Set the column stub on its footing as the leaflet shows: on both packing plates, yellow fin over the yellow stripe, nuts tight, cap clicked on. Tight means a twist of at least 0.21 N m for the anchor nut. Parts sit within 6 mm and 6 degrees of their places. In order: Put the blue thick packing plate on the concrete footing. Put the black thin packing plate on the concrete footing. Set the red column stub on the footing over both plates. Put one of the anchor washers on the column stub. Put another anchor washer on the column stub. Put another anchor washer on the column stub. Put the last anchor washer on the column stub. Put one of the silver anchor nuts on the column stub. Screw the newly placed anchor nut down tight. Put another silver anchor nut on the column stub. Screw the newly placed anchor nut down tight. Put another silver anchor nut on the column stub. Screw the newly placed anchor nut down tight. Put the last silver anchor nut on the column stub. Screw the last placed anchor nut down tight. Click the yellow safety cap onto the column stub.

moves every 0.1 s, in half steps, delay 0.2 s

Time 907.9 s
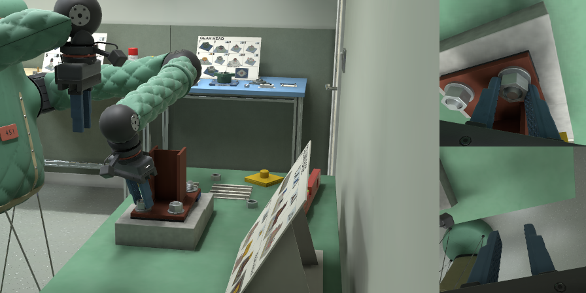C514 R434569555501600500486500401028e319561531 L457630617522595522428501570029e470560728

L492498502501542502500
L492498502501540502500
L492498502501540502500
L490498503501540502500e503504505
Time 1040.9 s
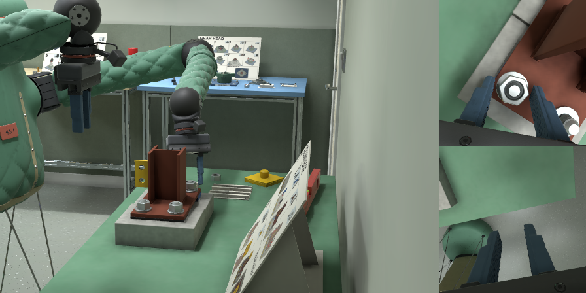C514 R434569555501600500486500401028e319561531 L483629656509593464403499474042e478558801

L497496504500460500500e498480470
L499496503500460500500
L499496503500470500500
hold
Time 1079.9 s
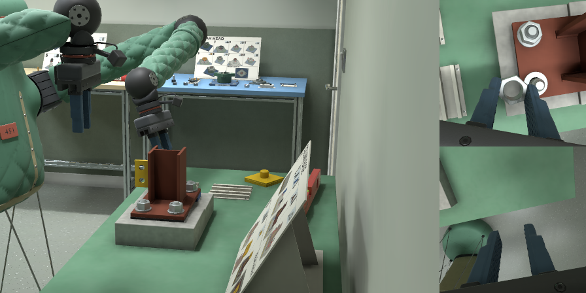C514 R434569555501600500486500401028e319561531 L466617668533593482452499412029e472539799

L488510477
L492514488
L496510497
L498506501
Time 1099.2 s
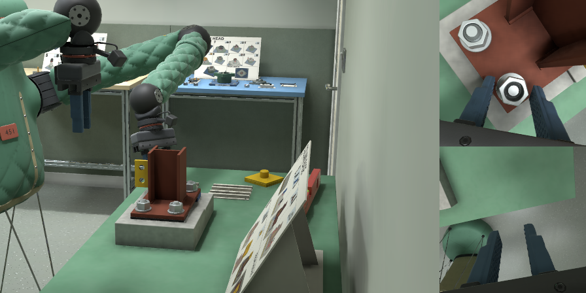C514 R434569555501600500486500401028e319561531 L463627659522592469420499440042e475547797

L499496503500460500500e497482459
L499498503500460500500
L498496501500460500500
L497498504502470499500
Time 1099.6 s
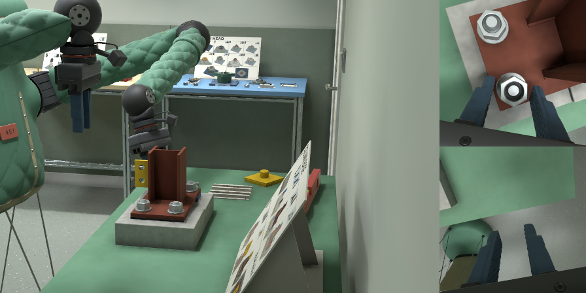C514 R434569555501600500486500401028e319561531 L463627659530592477441499419042e474543791

hold
hold
L499496503500500500496
hold
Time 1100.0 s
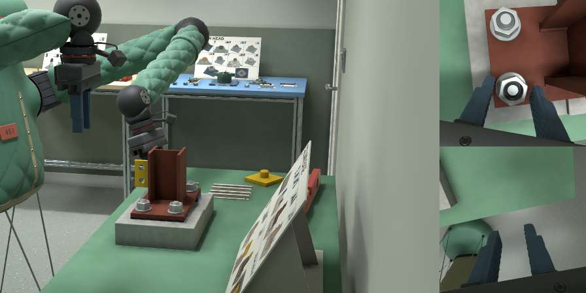C514 R434569555501600500486500401028e319561531 L463627659534593483456500410042e474541786

L496498502500500500496
L496500502500500500495
hold
L499496503500500500496
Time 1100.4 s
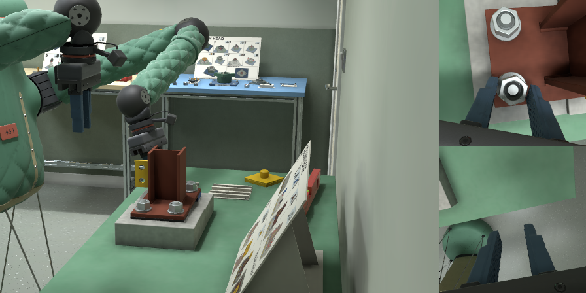C514 R434569555501600500486500401028e319561531 L463627659534593483456500410033e474541786

L499496503
L499496503497500499496
hold
L499496503500500500500
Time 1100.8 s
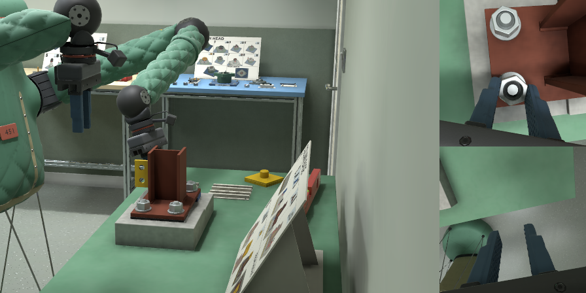C514 R434569555501600500486500401028e319561531 L463627659534593483456499410030e474541786

hold
hold
L499498503500516500506
L498498501500534500500
L499498503500540500500
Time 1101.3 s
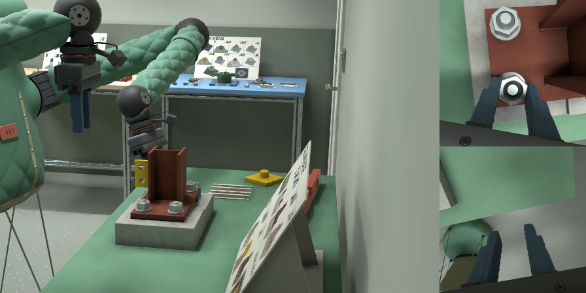C514 R434569555501600500486500401028e319561531 L463627659534593482455499411029e474541786

L499498503500540500500e505520520
L499498503500540500500
L499498503500540500500
L497498504499540498500
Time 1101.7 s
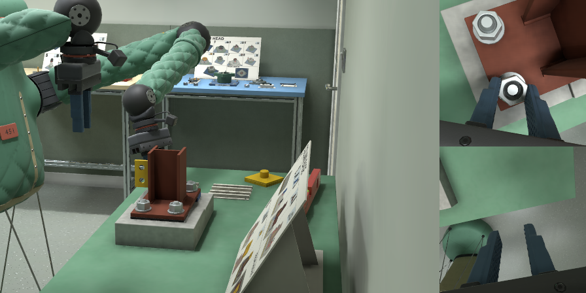C514 R434569555501600500486500401028e319561531 L463627659527593473431499428029e475544792

L497498504499540498500
L497498504500540500500e505520513
L497498504500540500500
L497498504502540499500
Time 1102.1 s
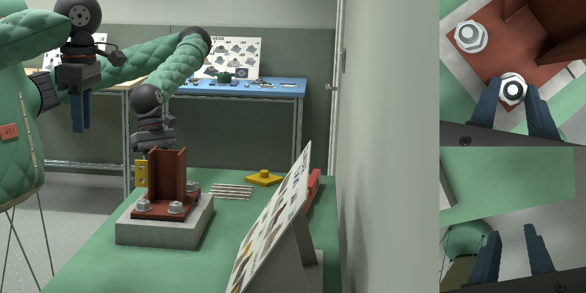C514 R434570555501600500486500401028e319561531 L463627659518592466413499451029e476548798

L497498504502542499500
L499498503500542500500
L499498503500540500500
L499498503499538498500
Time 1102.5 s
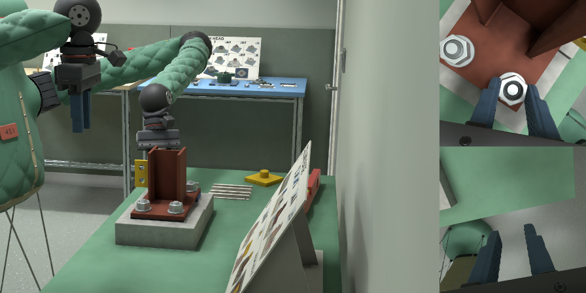C514 R434570555501600500486500401028e319561531 L463627658507592463402499480029e476552802

L499498503499540498500e507528496
L497498504500540500500
L497500504499540498500
L497498504499540498500
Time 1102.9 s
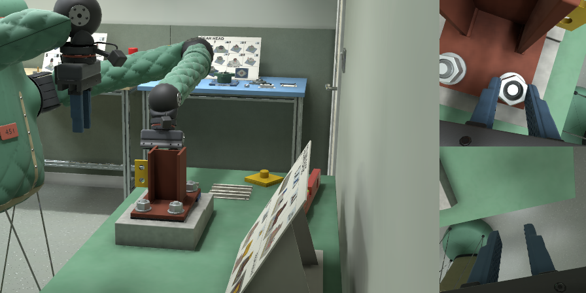C514 R434569555501600500486500401028e319561531 L463627658496592462400499510029e477558804

L497498504500540500500
L497500504502540499500
L499500503501538497500
L499500503499540498500e508526476
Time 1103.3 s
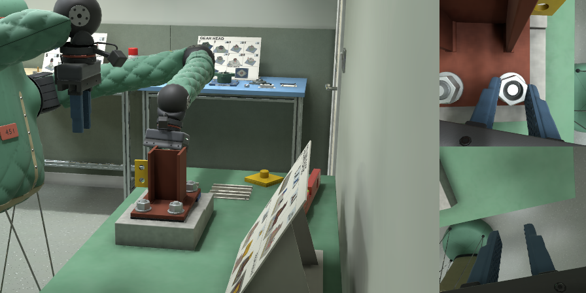C514 R434569555501600500486500401028e319561531 L462627658484592466409500542029e479565804

L499500503500540500500
L499500503499538498500
L499500503499540498500
L499500503499540498500
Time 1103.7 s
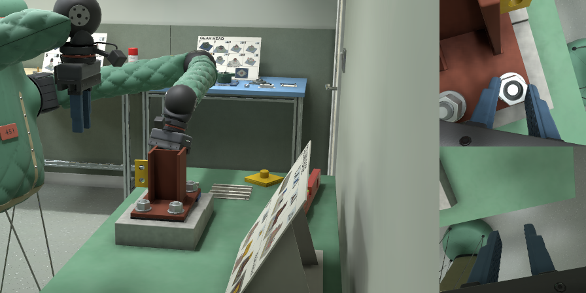C514 R434569555501600500486500401028e319561531 L462627658476592471423500564029e480568802

L499500503500538500500
L499500503500522500500
L499500503499508498500
hold
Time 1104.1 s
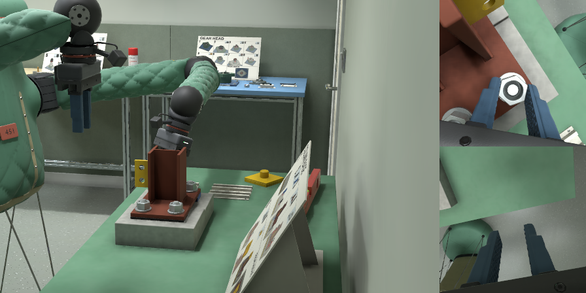C514 R434569555501600500486500401028e319561531 L462627658468592479443500582029e481572798

hold
L499498503500500500500
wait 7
L499498503500500500515
L499498503500500500513
hold
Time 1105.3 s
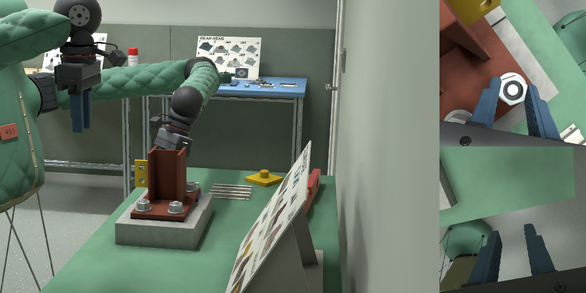C514 R434569555501600500486500401028e319561531 L462627658468592479445500583029e481573797

hold
L496496502500496500500
L496496502499482498500
L499498503499466498500
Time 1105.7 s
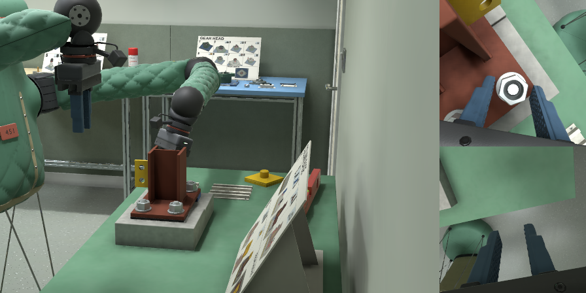C514 R434569555501600500486500401028e319561531 L462628658468592479445500583042e481573797

L499498503500460500500
L499496503500460500500
L497496504500460500500
L496498502500460500500e496482502
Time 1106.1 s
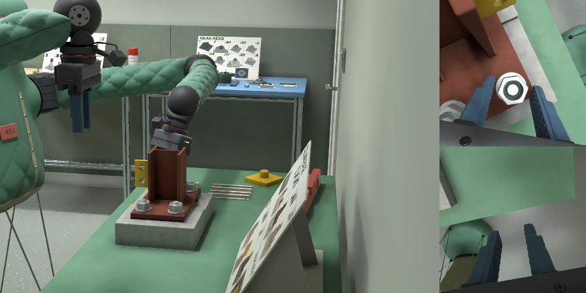C514 R434569555501600500486500401028e319561531 L462628658474593473429500570042e480571800

L498498501500460500500
L499496503500460500500
L502496504500460500500
L501498502500460500500
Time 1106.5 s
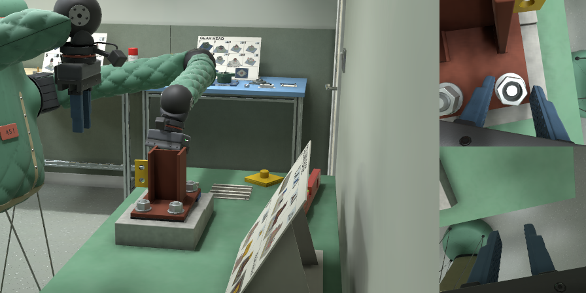C514 R434569555501600500486500401028e319561531 L462628658484593466410500543042e479565803

L499498503497462499500e495476496
L499496503497460499500
L499496503500460500500
L498498501500462500500
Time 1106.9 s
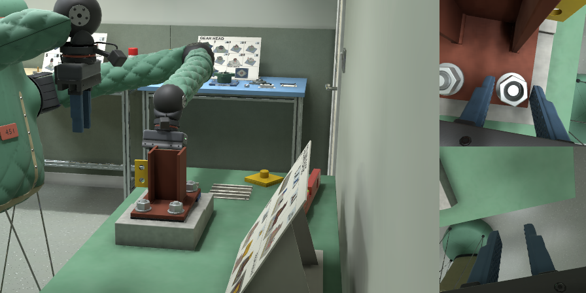C514 R434569555501600500486500401028e319561531 L463628658495592462401500514042e477559804

L498498501500460500500
L499498503500460500500
L499496503500460500500
L499496503500460500500
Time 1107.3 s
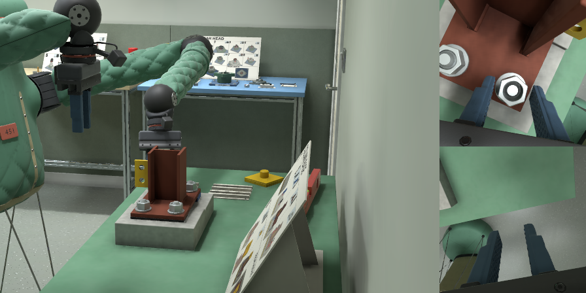C514 R434569555501600500486500401028e319561531 L463628658504592462401500488042e477555803

L499498503500462500500e497480472
L499496503500460500500
L499496503500460500500
L497496504500460500500
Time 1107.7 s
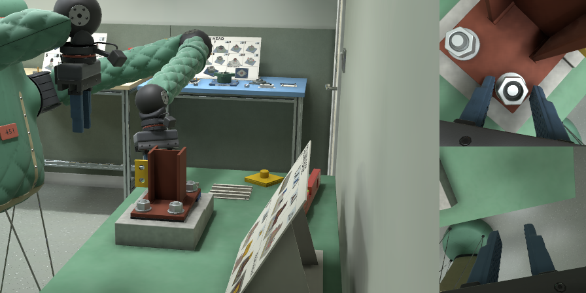C514 R434569555501600500486500401028e319561531 L463628658515592465409499460042e476550799

L497496504500460500500
L499496503499460498500
L499496503500460500500e498484461
L499496503500462500500
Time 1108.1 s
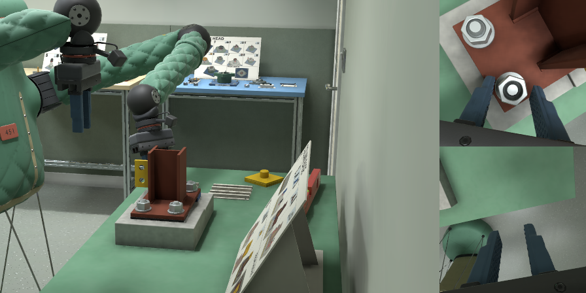C514 R434569555501600500486500401028e319561531 L463627659524592471425499434042e475546795

L499496503500460500500
L499498503502464499500
L499498503502480499500
L499498503500492500500
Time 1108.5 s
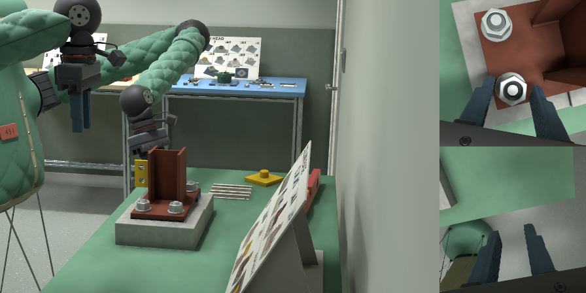C514 R434569555501600500486500401028e319561531 L463627659532592479448499415042e474542788

hold
hold
L496496502500502500496
L496496502
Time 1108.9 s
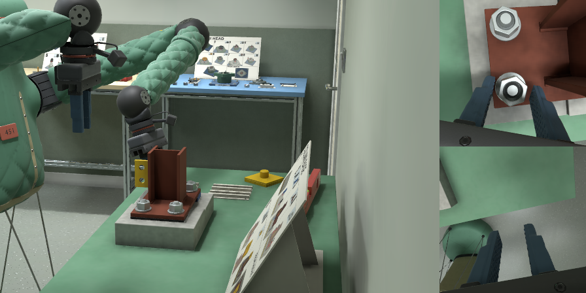C514 R434569555501600500486500401028e319561531 L463627659534593483456499410042e474541786

hold
L499496503500500500495
hold
hold
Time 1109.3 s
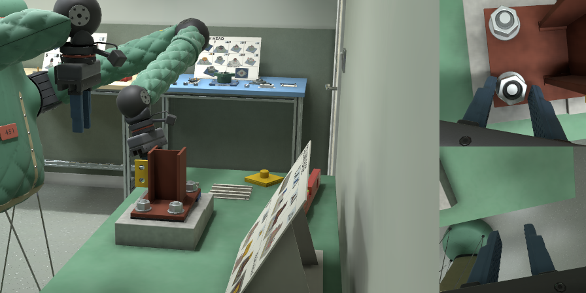C514 R434569555501600500486500401028e319561531 L463627659534593483456499410038e474541786

L497498504499500498496
hold
L497498504500500500496
hold
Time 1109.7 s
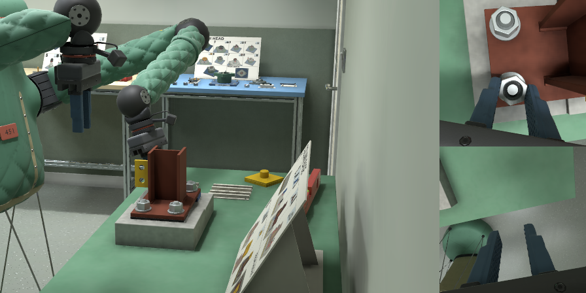C514 R434569555501600500486500401028e319561531 L463627659534592483456499410030e474541786

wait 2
L497498504500516500500
L497498504500532500500
L497498504500540500500e506520521
L497498504500540500500
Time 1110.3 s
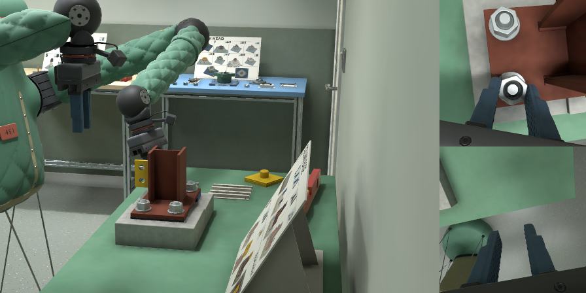C514 R434569555501600500486500401028e319561531 L463627659534592481452500412029e474542787

L496498502500542500500
L497498504500540500500
L497498504500540500500
L497498504500540500500e505524513
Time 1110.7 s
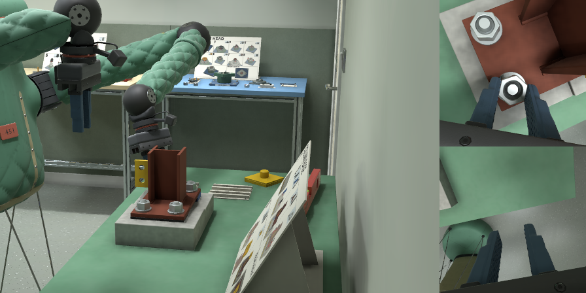C514 R434569555501600500486500401028e319561531 L463627659525592471426500433029e475546795

L499498503500540500500
L499498503500540500500
L499498503502540499500
L498498501500540500500e507526505
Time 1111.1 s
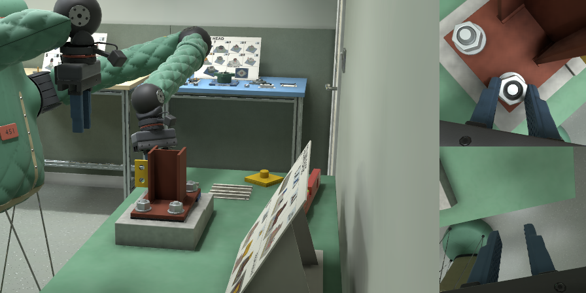C514 R434569555501600500486500401028e319561531 L463627659517592465411499455029e476549799

L496498502500540500500
L496500502500540500500
L498498501500540500500
L499498503499542498500
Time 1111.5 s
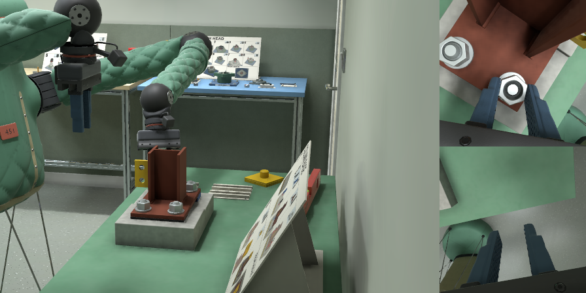C514 R434569555501600500486500401028e319561531 L463627658506592462401500483029e476553802

L499498503499542498500
L499498503499540498500
L497498504500540500500e507526487
L497498504500540500500
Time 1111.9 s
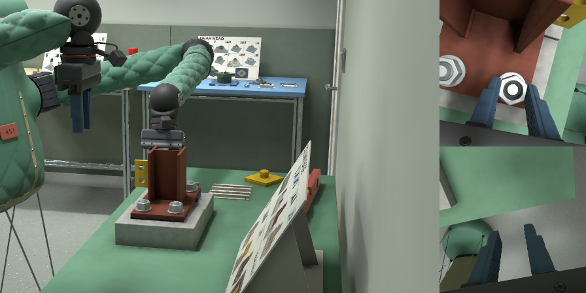C514 R434569555501600500486500401028e319561531 L463627658495592462401500513029e478560804

L497498504499540498500
L497498504499538498500
L497498504499540498500
L497498504499540498500
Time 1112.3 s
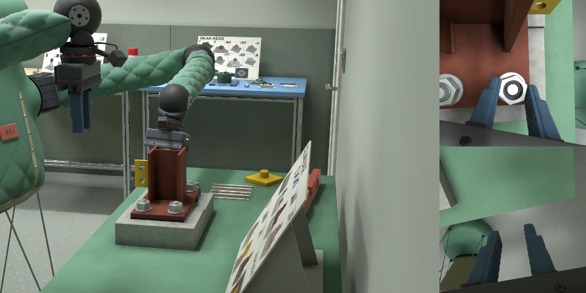C514 R434570555501600500486500401028e319561531 L462627658484592465409500542029e479564804

L497498504500540500500
L497498504500540500500
L497498504499540498500e507518470
L497498504499536498500
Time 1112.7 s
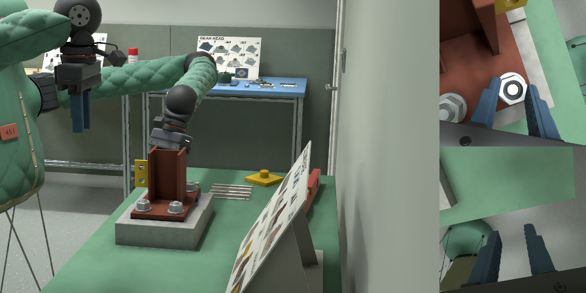C514 R434569555501600500486500401028e319561531 L462627658474592472425500567029e480570801

L497498504500524500500
hold
hold
hold
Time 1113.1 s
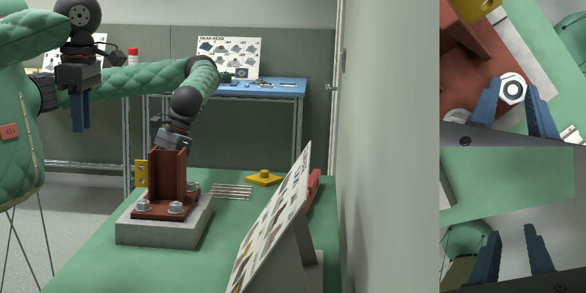C514 R434569555501600500486500401028e319561531 L462627658468592479445500583029e481572797

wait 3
L499498503500500500515
L499498503500500500513
hold
hold
L499496503500498500500
